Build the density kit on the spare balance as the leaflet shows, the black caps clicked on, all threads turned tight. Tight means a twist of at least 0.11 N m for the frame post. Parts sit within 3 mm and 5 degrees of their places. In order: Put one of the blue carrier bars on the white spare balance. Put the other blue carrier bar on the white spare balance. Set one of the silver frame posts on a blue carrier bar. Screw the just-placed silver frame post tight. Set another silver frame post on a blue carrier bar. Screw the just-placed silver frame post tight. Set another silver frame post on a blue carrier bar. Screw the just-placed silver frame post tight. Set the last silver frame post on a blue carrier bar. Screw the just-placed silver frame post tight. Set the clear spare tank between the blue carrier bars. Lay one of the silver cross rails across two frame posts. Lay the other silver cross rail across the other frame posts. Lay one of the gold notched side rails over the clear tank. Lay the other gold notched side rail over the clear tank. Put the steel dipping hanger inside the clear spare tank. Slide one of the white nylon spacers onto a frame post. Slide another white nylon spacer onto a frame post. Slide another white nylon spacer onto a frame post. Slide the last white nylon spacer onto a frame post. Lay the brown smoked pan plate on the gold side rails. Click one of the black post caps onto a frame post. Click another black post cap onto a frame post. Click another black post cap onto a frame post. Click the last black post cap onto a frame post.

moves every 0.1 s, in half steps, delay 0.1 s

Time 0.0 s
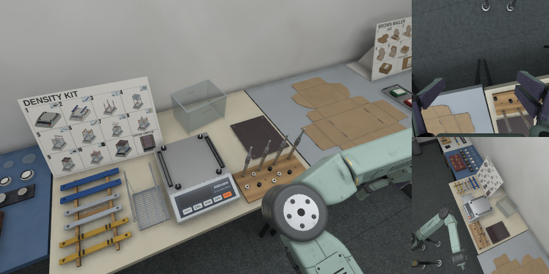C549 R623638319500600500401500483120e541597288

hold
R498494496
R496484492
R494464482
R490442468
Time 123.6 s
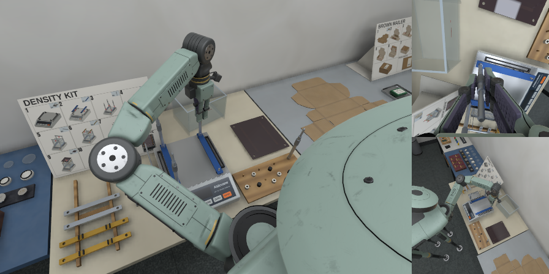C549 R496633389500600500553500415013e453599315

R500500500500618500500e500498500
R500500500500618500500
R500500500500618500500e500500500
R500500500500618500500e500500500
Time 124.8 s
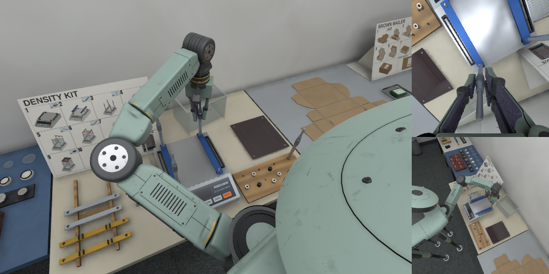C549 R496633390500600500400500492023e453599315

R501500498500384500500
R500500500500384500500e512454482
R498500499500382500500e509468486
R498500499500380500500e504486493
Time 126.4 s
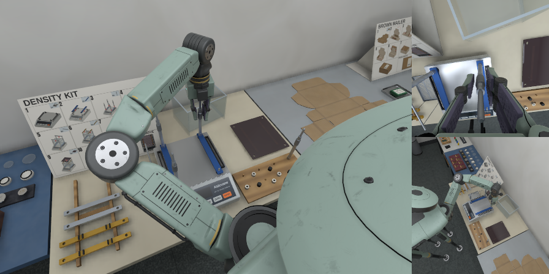C549 R496633390500600500589500546023e455590311

R500500500500384500500e500502500
R500502500500384500500e498502499
R500500500500384500500e501494498
R500500500500384500500e501496498
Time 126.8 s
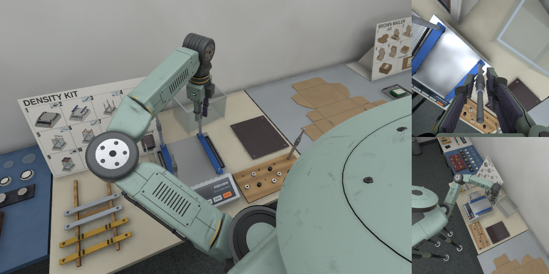C549 R496633390500600500521500598023e455590311

R500500500498382499500e505486494
R500500500498382499500e504492498
R498498499499390502500e504492498
R500500500499432502500
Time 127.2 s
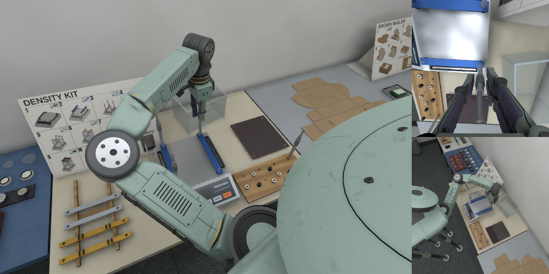C549 R496633389500600500439500579023e456589311

R500500500500476500500
hold
hold
R500500500500550500486
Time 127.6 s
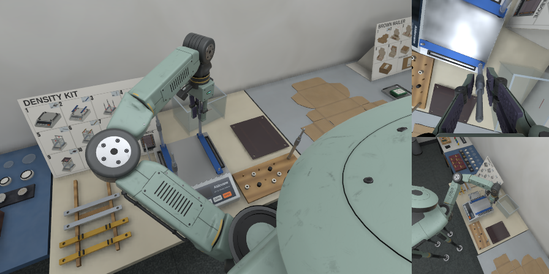C549 R496633389500600500431500573023e456588310

R500500500500598500500
R500500500500614500500
R500500500501614498500
R499500502501616498500e489544520
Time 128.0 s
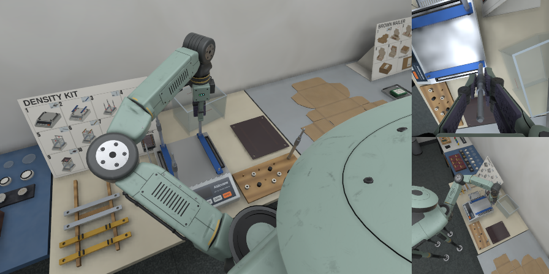C549 R496633389500600500494501600014e454593313

R499500502500616500500e493536518
R500500500502618501494e497510503
R500500500503616500500e500500500
R500500500501616498500e501496498
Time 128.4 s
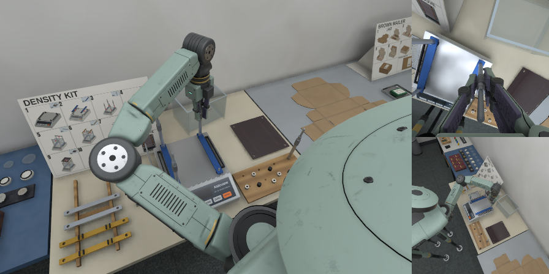C549 R496633389500600500573500568013e453599315

R502500501500616500500e502498501
R502500501500618500500e500498500
R500500500501618498500e500500500
R500500500501618498500e500498497
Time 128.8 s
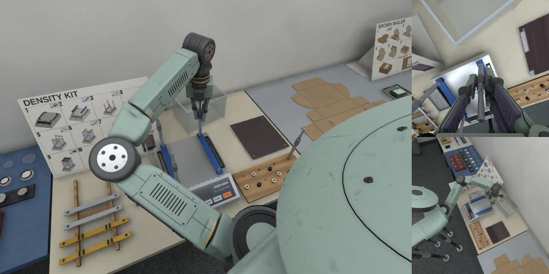C549 R496633389500600500597500476013e453599315

R500500500501618498500e500500500
R500500500501618498500e500498500
R500500500500616500500
R500500500500616500500e500500500
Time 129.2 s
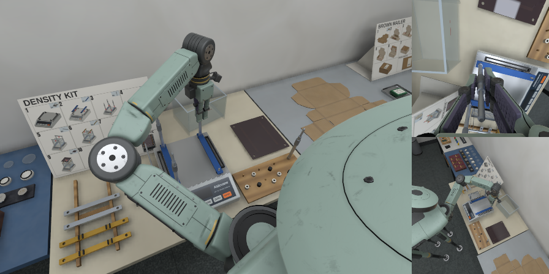C549 R496633389500600500553500415013e453599315

R500500500501618498500e500500500
R500500500501616498500e500496497
R500500500500616500500e500502500
R500500500500616500500e501496498
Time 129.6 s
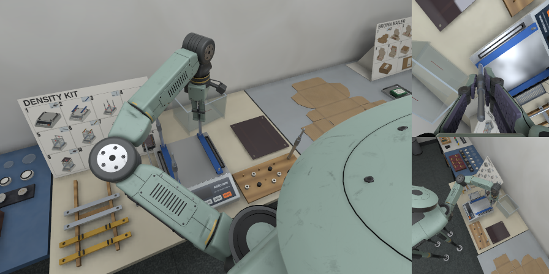C549 R496633390501600500457500410013e453599315

R500500500500618500500e500502500
R500500500501620498500e500496497
R500500500501618498500
R500500500501616498500e495524509
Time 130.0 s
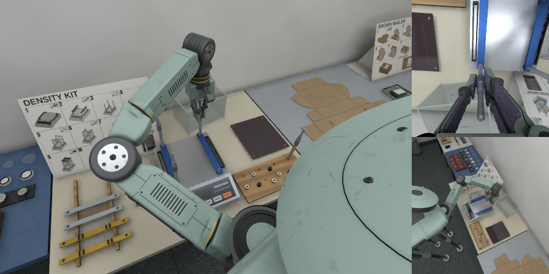C549 R496633389501600499406500465013e453599315

R500500500501602498510e500498497
R500500500501520498509
R500500500500434500500e505466481
R500502500500398500500
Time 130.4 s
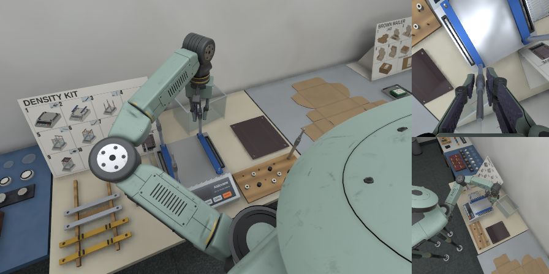C549 R496633389501600500400501494023e453597314

R500500500500390500500
R498498499500388500500
R500498500500388500500e505484494
R500500500500390500500e500502503
